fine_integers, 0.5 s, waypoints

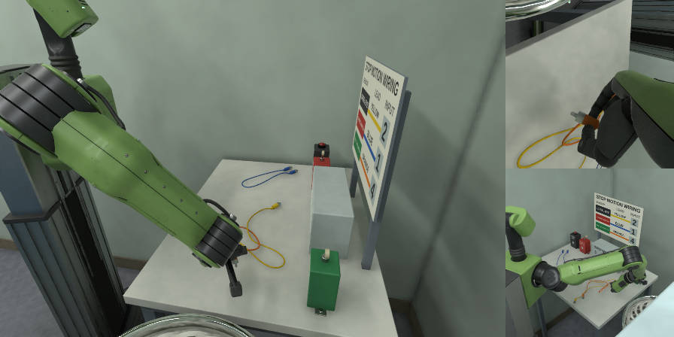R 452 -313 938, 58 60 -55, -81 36 -47, 3, tips 19 33 106, 18 57 108, 6 45 63, -10 43 55. Base. Camera 448 -808 1406, 9 89 -45, 99 -11 -2
45227,-31296,93804,-13785,16538,1192,269,1859,3347,10645,1843,5696,10795,628,4535,6270,-1003,4272,5543,0,0,0

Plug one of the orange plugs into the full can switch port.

49285,-32932,94151,-16475,11042,-1340,5,1957,4064,10336,2043,4981,10423,629,4543,6272,-1000,4229,5574,-3,0,2
